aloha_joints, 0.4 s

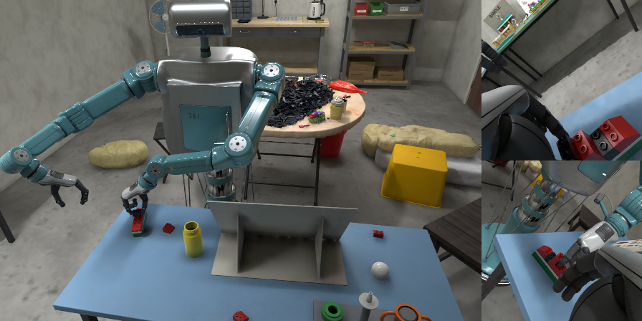R joints 63 50 -50 56 99 -105 -114, 461 -398 164, 0 0 -100, -46 89 0, 47, tips 15 16 124, 24 78 125, 7 78 125. L joints 62 -10 -91 70 49 -46 11, 379 -219 75, 2 -3 -100, -28 96 -3, 15, tips 16 -26 124, 16 -67 125, 7 -45 63. Torso joints 339. Base. Camera 1250 351 859, -84 -17 -52, -18 98 -3
[1.078, -0.176, -1.584, 1.215, 0.854, -0.795, 0.199, 0.15, 0.016, -0.026, 0.124, 0.016, -0.067, 0.125, 0.007, -0.045, 0.063, 1.092, 0.868, -0.881, 0.986, 1.733, -1.836, -1.984, 0.49, 0.015, 0.016, 0.124, 0.024, 0.078, 0.125, 0.007, 0.078, 0.125, 0.339, 0.000, 0.000, 0.000]

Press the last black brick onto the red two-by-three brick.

[1.074, -0.179, -1.587, 1.196, 0.868, -0.782, 0.174, 0.00, 0.018, -0.042, 0.120, 0.018, -0.052, 0.121, 0.007, -0.045, 0.063, 1.092, 0.868, -0.881, 0.986, 1.733, -1.836, -1.984, 0.49, 0.015, 0.016, 0.124, 0.024, 0.078, 0.125, 0.007, 0.078, 0.125, 0.339, 0.000, 0.000, 0.000]
